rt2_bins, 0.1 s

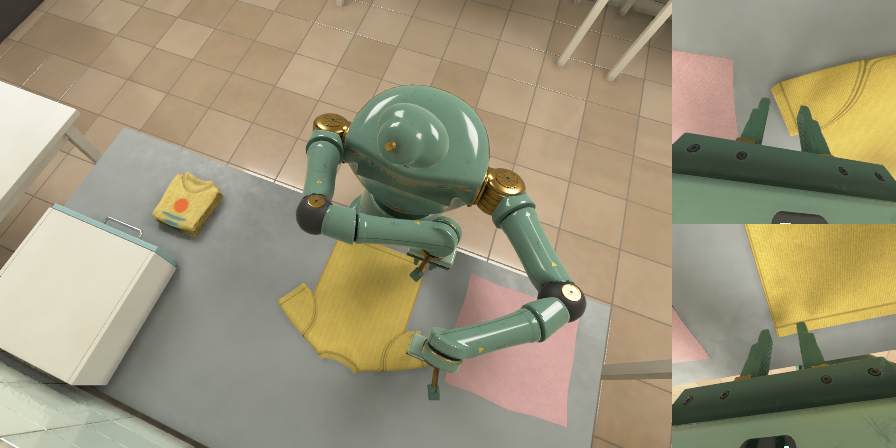R 385 128 40, -1 0 -100, 0 -100 0, 32. L 617 204 39, -1 0 -100, -1 -100 0, 36. Base. Camera 760 42 1060, -35 -17 -92, -39 92 -2

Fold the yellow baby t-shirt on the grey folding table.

0 128 128 126 128 128 128 181 129 128 125 128 128 128 172 128 128 128
